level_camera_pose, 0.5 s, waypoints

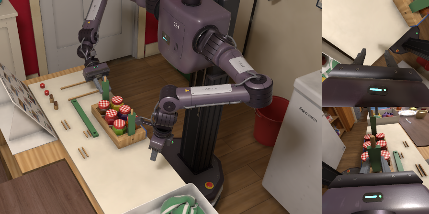R -169 1148 1477, 48 41 -77, -85 0 -53, 29. L 60 1141 1106, -10 98 15, 31 -11 94, 55. Base. Camera 1280, 4 64 77, 100 -7 0
R458787619548541423415500447029 L515785527490598515531489594055 B500500500

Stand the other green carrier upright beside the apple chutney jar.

R458789619548541423415500447044
